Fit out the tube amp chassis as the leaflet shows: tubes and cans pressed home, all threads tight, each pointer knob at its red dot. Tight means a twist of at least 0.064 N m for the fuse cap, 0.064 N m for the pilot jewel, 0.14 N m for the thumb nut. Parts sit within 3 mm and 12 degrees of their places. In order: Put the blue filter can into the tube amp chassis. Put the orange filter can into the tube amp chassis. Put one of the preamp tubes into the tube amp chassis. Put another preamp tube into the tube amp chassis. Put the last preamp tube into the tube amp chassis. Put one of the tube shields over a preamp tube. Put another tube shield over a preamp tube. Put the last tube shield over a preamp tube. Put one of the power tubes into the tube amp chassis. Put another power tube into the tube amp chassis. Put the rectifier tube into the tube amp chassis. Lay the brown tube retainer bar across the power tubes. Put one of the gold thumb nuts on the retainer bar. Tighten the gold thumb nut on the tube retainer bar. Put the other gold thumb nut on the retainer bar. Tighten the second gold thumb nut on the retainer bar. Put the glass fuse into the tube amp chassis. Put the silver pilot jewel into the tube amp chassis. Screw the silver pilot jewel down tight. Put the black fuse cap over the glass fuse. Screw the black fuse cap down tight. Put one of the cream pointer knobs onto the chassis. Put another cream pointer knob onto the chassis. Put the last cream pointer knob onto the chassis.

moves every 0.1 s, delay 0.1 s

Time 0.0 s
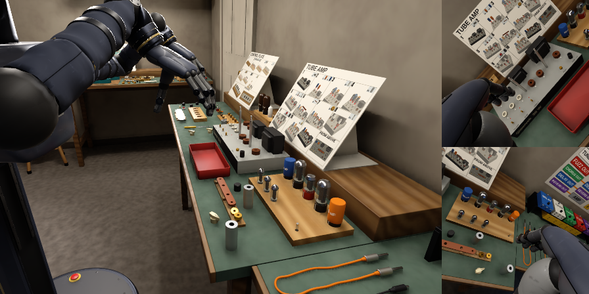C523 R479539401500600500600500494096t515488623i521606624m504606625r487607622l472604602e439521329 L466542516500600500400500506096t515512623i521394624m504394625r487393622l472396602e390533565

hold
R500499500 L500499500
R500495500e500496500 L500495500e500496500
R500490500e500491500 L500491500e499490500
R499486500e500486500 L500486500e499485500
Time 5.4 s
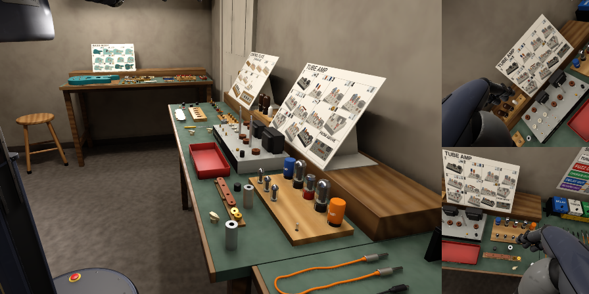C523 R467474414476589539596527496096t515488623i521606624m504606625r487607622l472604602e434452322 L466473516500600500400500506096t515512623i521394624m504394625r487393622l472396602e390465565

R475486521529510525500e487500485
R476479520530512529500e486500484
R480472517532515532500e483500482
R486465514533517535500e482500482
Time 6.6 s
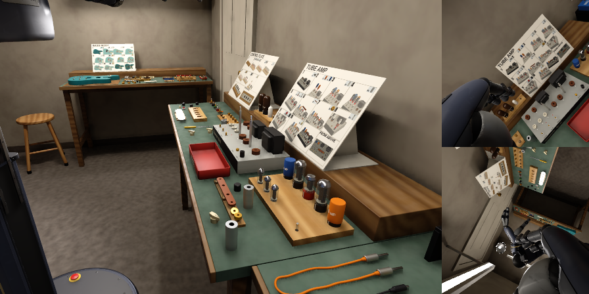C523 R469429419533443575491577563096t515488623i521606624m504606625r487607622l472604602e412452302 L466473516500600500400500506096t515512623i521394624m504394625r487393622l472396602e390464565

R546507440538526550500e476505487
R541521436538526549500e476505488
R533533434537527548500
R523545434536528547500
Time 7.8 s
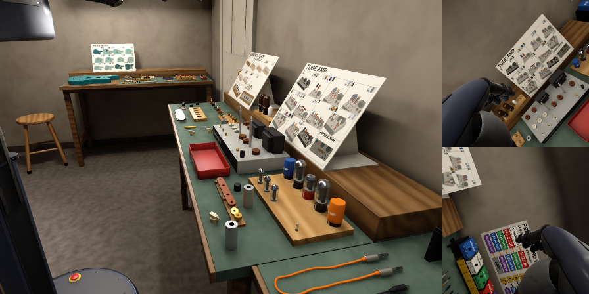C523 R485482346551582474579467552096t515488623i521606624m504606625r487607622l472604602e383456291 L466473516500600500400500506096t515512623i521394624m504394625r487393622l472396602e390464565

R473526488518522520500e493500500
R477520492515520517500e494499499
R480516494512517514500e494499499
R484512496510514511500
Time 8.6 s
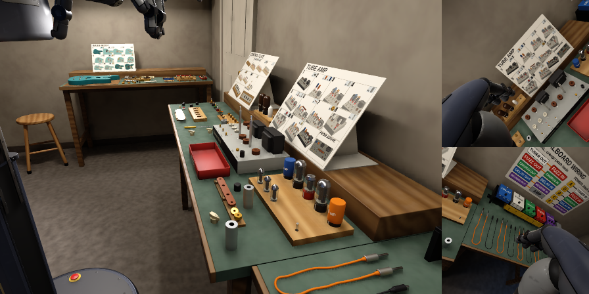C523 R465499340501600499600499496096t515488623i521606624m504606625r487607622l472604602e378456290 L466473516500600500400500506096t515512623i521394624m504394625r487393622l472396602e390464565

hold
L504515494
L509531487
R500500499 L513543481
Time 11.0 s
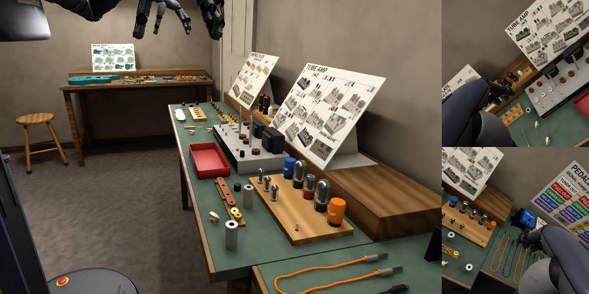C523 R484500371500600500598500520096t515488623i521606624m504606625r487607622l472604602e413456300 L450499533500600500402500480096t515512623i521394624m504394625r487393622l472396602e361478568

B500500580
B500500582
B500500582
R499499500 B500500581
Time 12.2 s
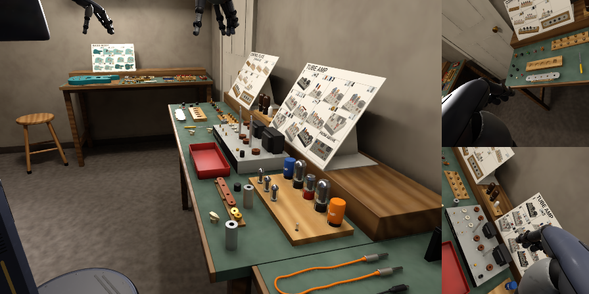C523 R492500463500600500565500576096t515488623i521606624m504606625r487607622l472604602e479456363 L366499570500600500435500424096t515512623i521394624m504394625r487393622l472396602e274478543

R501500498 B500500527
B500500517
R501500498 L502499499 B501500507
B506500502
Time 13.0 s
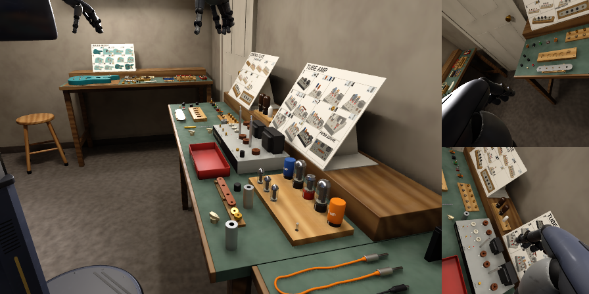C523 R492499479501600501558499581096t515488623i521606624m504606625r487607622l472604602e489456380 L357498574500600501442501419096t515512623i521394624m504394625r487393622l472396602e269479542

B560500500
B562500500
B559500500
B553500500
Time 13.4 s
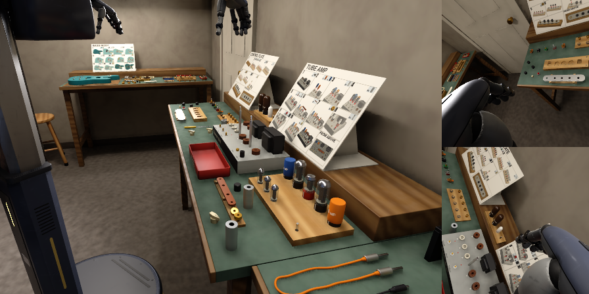C523 R508500501500600500558500581096t515488623i521606624m504606625r487607622l472604602e503456400 L373500597500600500442500419096t515512623i521394624m504394625r487393622l472396602e284479562

L498499498 B545500500
B533500500
B519500500
B506500496
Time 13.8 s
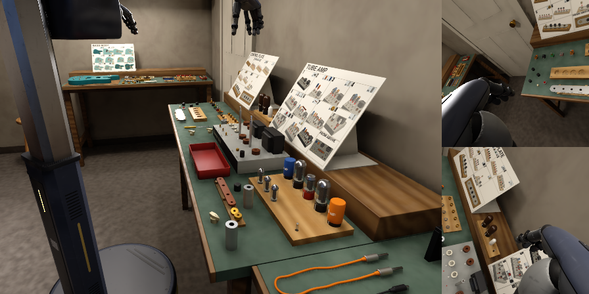C523 R519500517500600500558500581096t515488623i521606624m504606625r487607622l472604602e514456416 L385500613500600500442500419096t515512623i521394624m504394625r487393622l472396602e295479578

B500500482
L497497494 B499500464
R500500497 L501499497 B500500450
R504502500 L505501501 B500500448
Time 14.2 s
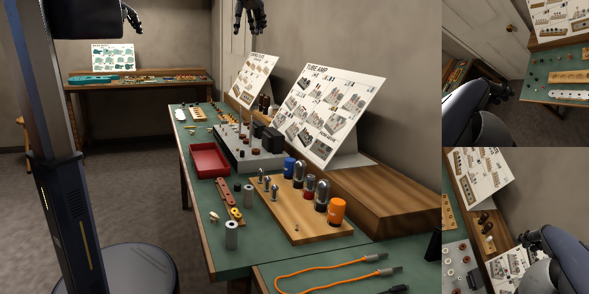C523 R521499510500600500562500578096t515488623i521606624m504606625r487607622l472604602e512456411 L391499613500600500438500422096t515512623i521394624m504394625r487393622l472396602e301479583

B500500456
B500500473
hold
R495498501 L494499500
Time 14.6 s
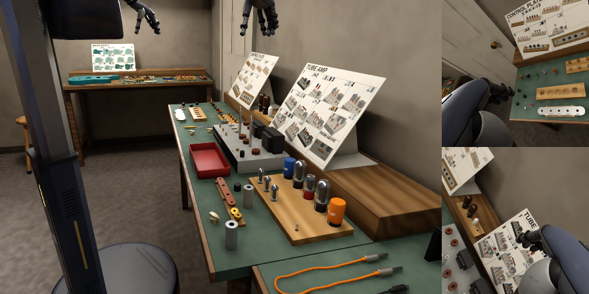C523 R526500493500600500572500570096t515488623i521606624m504606625r487607622l472604602e503456395 L411499611500600500428500430096t515512623i521394624m504394625r487393622l472396602e317479593

hold
hold
hold
hold
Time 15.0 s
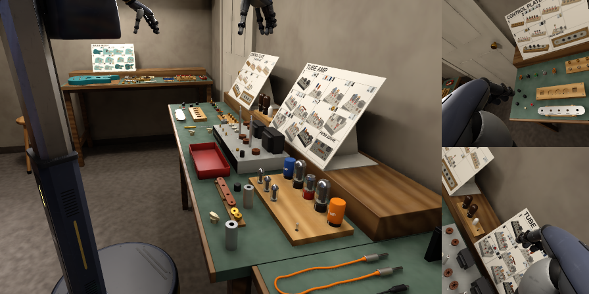C523 R525499493500600500572500570096t515488623i521606624m504606625r487607622l472604602e503456395 L409499611500600500428500430096t515512623i521394624m504394625r487393622l472396602e316479593

hold
R499499500
hold
hold
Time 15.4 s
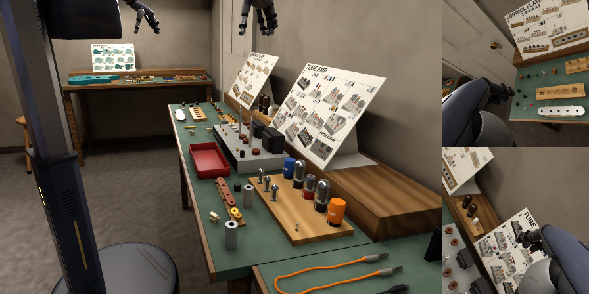C523 R525500493500600500572500570096t515488623i521606624m504606625r487607622l472604602e504456395 L410499611500600500428500430096t515512623i521394624m504394625r487393622l472396602e316479593

hold
Ri501500500r500493501l500499501
Ri502500500m501500500r500467498l502482507
Rm502500500r502438474l505451500
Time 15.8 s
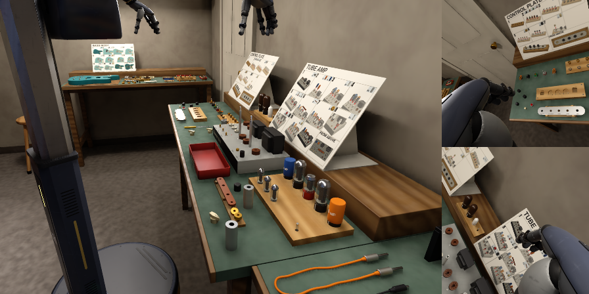C523 R525500493500600500572500570096t515488623i521606624m504606625r487605622l472604602e504456395 L410499611500600500428500430096t515512623i521394624m504394625r487393622l472396602e316479593

Ri502500500r502445453l507437474
Rr503468452l505456454
Rl503483458
Rr500499490l500499480
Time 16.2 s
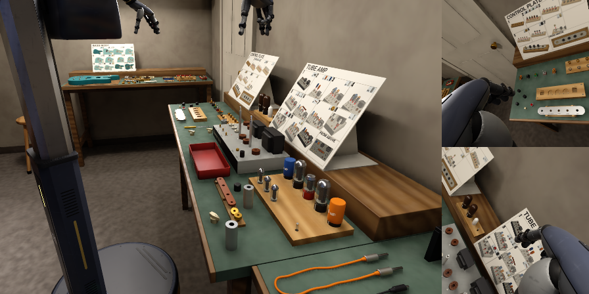C523 R525500493500600500572500570096t515488623i524605624m506606625r490541580l478539581e504456395 L410499611500600500428500430096t515512623i521394624m504394625r487393622l472396602e316479593

Rl501500497
R503508495500499500500t500502500i500497501m500499500r500501496l500501498
R508523487500497500500t500507502i500494502m500496501l501501497
R513537479500495500500t500504501i500495501m500495500l500501498
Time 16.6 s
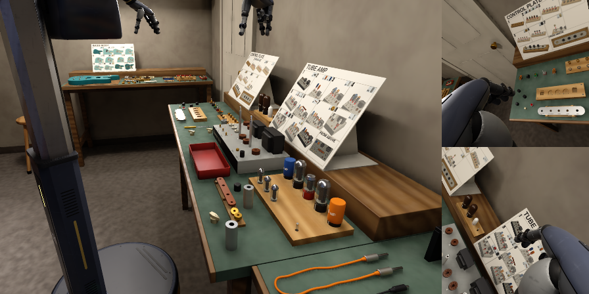C523 R526501493500600500571500570096t515488623i524605624m506606625r490540569l479538562e503457394 L410499611500600500428500430096t515512623i521394624m504394625r487393622l472396602e316479593

R516545474500494500500t500504501m500495500
R516548472500494500500t500505500i500497499m500496499
R516548472500495500500i500497500m500495500
R516548473500495500500t500504500i500496500m500495500
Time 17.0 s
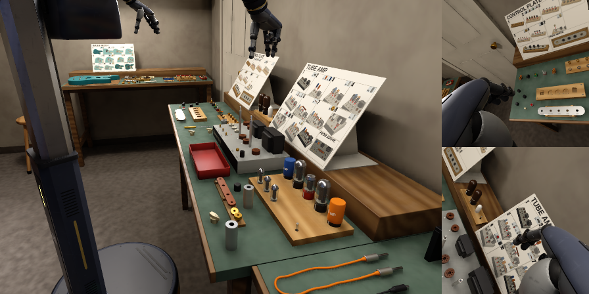C523 R532519483500600499565501576090t515494625i524599626m506600625r490540567l479539560e497461387 L410499611500600500428500430096t515512623i521394624m504394625r487393622l472396602e316479593

R516548474501494500500t500504500i500495500m500495500
R515547474501494499500t500505500m500495500
R516547473500494499500t500505500i500496500m501495500
R516548473500494500500t500504500i500495500m501495500
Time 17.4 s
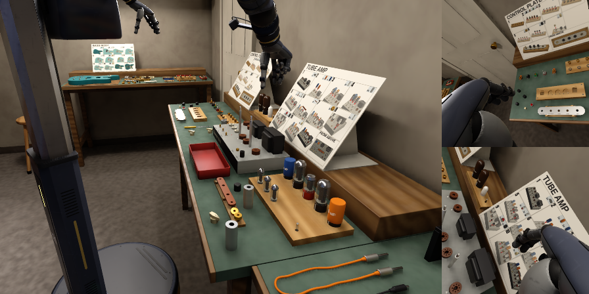C523 R539539471500600500559500581078t515500625i524593625m506594625r490540567l478539560e494462384 L410499611500600500428500430096t515512623i521394624m504394625r487393622l472396602e316479593

R516548473500494500500t500504500m500495500
R515543475500495500500t500504500i500496500m500495500
R512533481500496500500t500504500i500495500m500495500
R510526485500497499500t500504500m500495500
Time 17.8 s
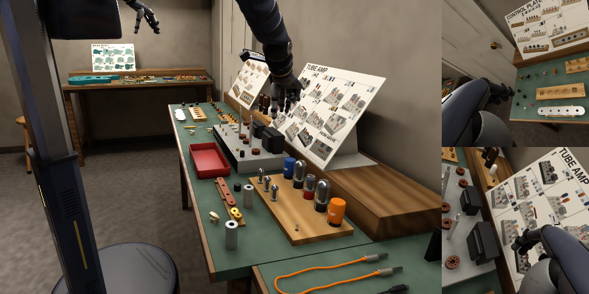C523 R546560460499600500552500586068t515505624i524588625m506588625r490540567l478539560e497463388 L410499611500600500428500430096t515512623i521394624m504394625r487393622l472396602e316479593

R508524486500497499500t500504500i500496500m500496500
R509525485500496500500t500504500i500495500m500495500
R510527485500496500500t500504500i500495500m500495500
R510528485500497499500t500504500
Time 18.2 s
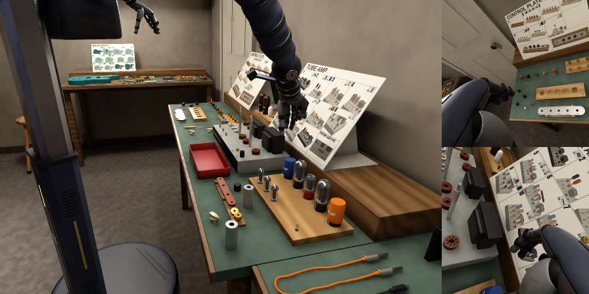C523 R550571454500600500547500588058t515510624i524583626m506582625r490540567l478539560e501466392 L410499611500600500428500430096t515512623i521394624m504394625r487393622l472396602e316479593

R509527486500497499500t500504500i500498500
R507526491500497500500t500505500i500497500m500497500r500500499l500500499
R503523495t499500500i500499500m500499500
R500513498t500501500
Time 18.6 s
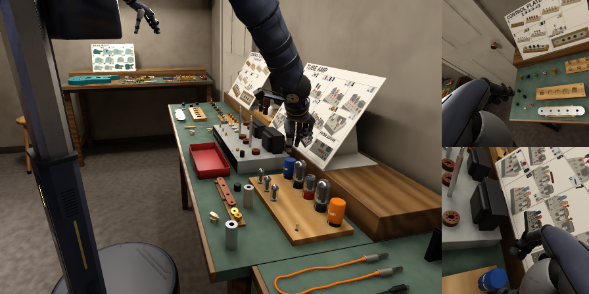C523 R554582448500600500543500590049t515515624i524578626m506578625r490540567l478539560e503475396 L410499611500600500428500430096t515512623i521394624m504394625r487393622l472396602e316479593

R500504499m500501500l501500500
hold
hold
R498507500
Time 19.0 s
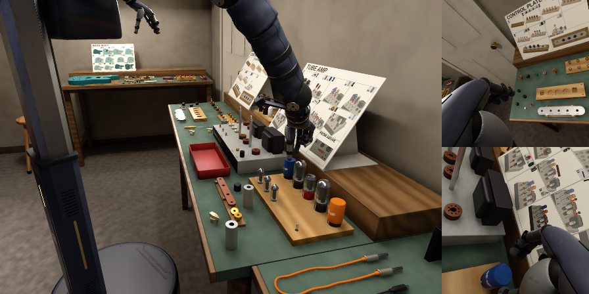C523 R554586448500600500543500590048t515515624i524578626m506578625r490540566l479539559e503478397 L410499611500600500428500430096t515512623i521394624m504394625r487393622l472396602e316479593

R497516499500500499500
R498520499
R499518499
R500510500
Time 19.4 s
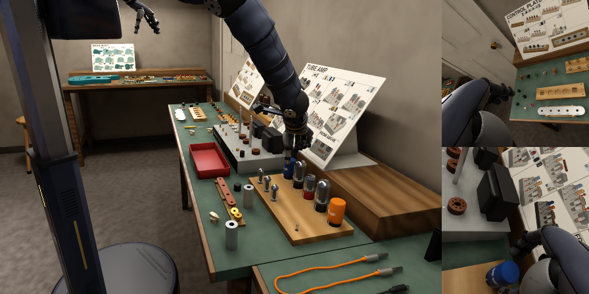C523 R553591447500600500543500590048t515515624i524578626m506578625r490540566l479539559e502483398 L410499611500600500428500430096t515512623i521394624m504394625r487393622l472396602e316479593

hold
hold
Rt500504500i500496500m500496500
R500500500t500505500i500495500m500495500
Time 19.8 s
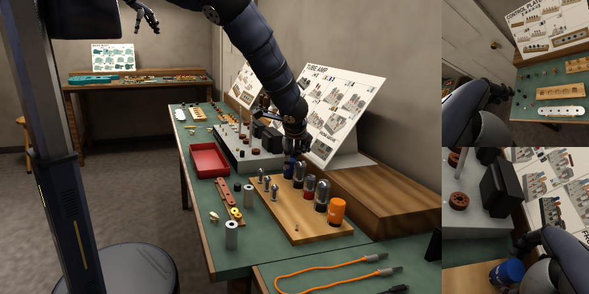C523 R553594447501600500543500590048t515515624i524578626m506578625r490540566l479539559e501486399 L410499611500600500428500430096t515512623i521394624m504394625r487393622l472396602e316479593

Rt500505500i500495500m500495500
Rt500505500i500495500m500495500
Rt500504500i500495500m500495500
Rt500504500i500494500m500495500
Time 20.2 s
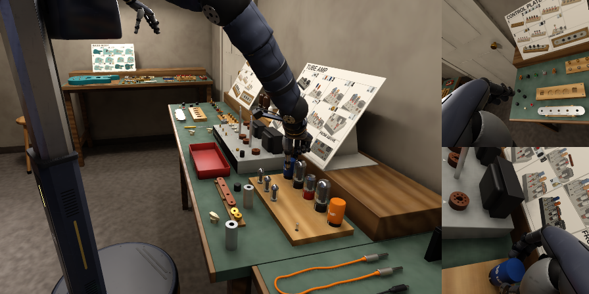C523 R553594447501600500543500590035t515521625i524571626m506572625r490540566l479539559e501486399 L410499611500600500428500430096t515512623i521394624m504394625r487393622l472396602e316479593

Rt500505500i500494500m500495500
Rt500500499i500494500m500495500
Rt500507499i500496499m500497499
Rt502521494i499491497m500492496r500500498l500500498
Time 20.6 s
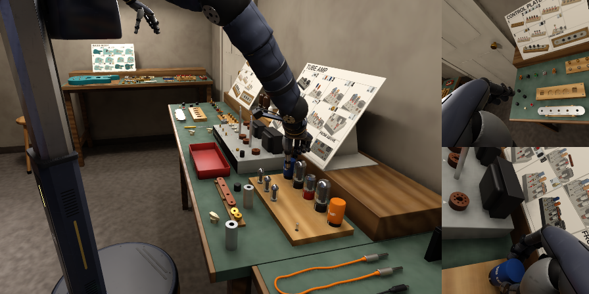C523 R553594447501600500543500590030t515522625i524566626m506567626r490540566l479539559e501486399 L410499611500600500428500430096t515512623i521394624m504394625r487393622l472396602e316479593

Rt503534488i498487495m499488494r500500497
Rt504535487i497485495m499486494l501500497
Ri497483495m499484494r500500497
Ri497482494r500500497l501501498
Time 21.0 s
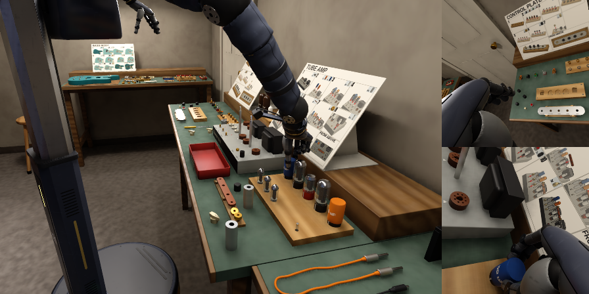C523 R553594447501600500543500590026t515526624i524567625m506567625r490540563l479540557e501486399 L410499611500600500428500430096t515512623i521394624m504394625r487393622l472396602e316479593

Ri498482494l500500498
Rr500500497l500500498
hold
R500499500r500501497l500501498
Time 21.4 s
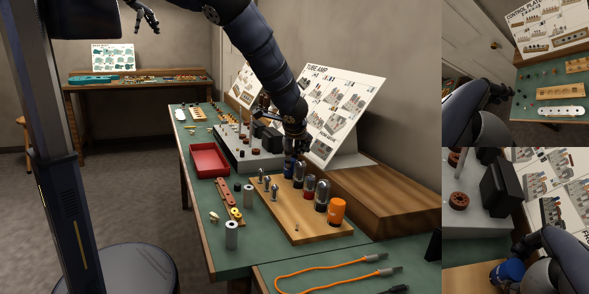C523 R553594447501600500543500590026t515526624i524567625m506567625r490540560l479540554e501486399 L410499611500600500428500430096t515512623i521394624m504394625r487393622l472396602e316479593

R500495500
R500491500
R500489499r500501498l500501498e498494494
R500489500e497494493
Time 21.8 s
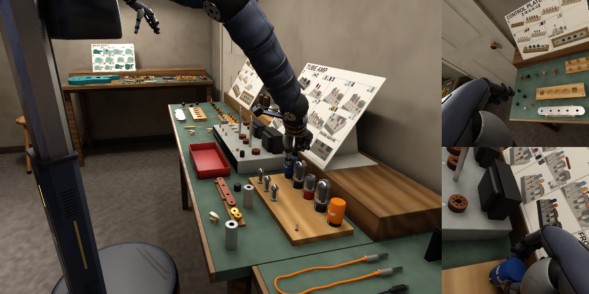C523 R553592447501600500543500590026t515526624i524567625m506567625r490541558l478541552e501484398 L410499611500600500428500430096t515512623i521394624m504394625r487393622l472396602e316479593

R499488500
R500487500r500502499
R500491500
hold
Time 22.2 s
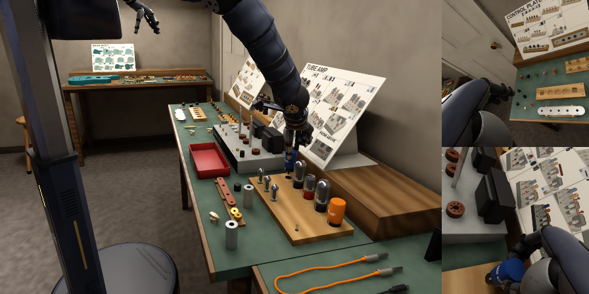C523 R553587447501600500543500590026t515526624i524567625m506567625r490542556l478542551e501481395 L410499611500600500428500430096t515512623i521394624m504394625r487393622l472396602e316479593

hold
hold
R500486500
R500470500
R500456500
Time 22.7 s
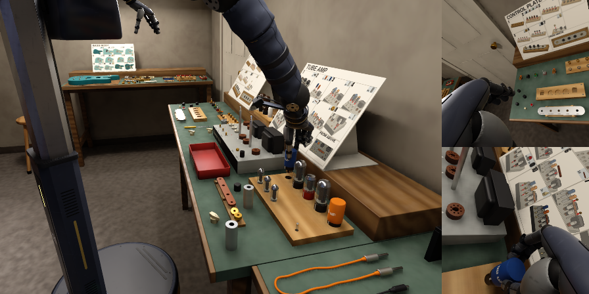C523 R553585447501600500543500590026t515526624i524567625m506567625r490543556l478542551e501479394 L410499611500600500428500430096t515512623i521394624m504394625r487393622l472396602e316479593

R498450502
R497451513
R494458527
R492474541
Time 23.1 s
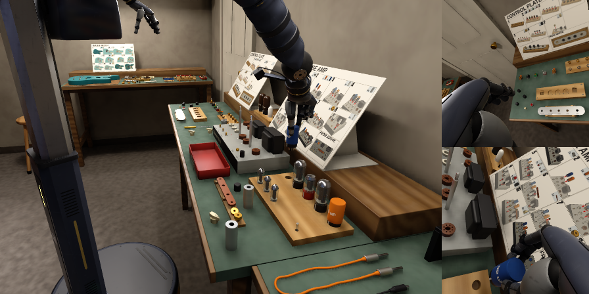C523 R553565449501600500543500590026t515526624i524567625m506567625r490543556l478542551e498465389 L410499611500600500428500430096t515512623i521394624m504394625r487393622l472396602e316479593

R490490549
R489500554
R489503555
R487504554501501500500
